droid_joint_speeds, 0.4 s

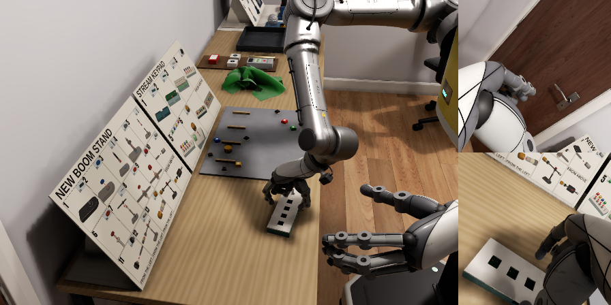R joints 101 11 -111 98 -119 72 -43, 503 69 39, 0 3 -100, 96 -29 -1, 40, tips 13 12 129, 17 90 130, 7 47 80, -11 44 71. L joints -12 42 58 136 -117 70 -87, 439 466 387, 84 -51 -20, -50 -86 10, 104, tips 9 10 133, 25 -112 135, 6 -113 135, -11 -113 131. Torso joints 691. Base. Camera 558 898 794, 9 -81 -58, -100 -8 -3

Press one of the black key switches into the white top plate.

[0.03, 0.02, 0.02, 0.02, 0.02, 0.01, -0.02, 0.61, -0.001, -0.002, 0.003, -0.001, 0.004, 0.002, 0.000, 0.000, 0.000, 0.000, 0.000, 0.000, 0.00, 0.00, 0.00, 0.00, 0.00, 0.00, 0.00, 0.00, 0.000, 0.000, 0.000, 0.000, 0.000, 0.000, 0.000, 0.000, 0.000, 0.000, 0.000, 0.000, 0.000, 0.000, 0.000, 0.000]
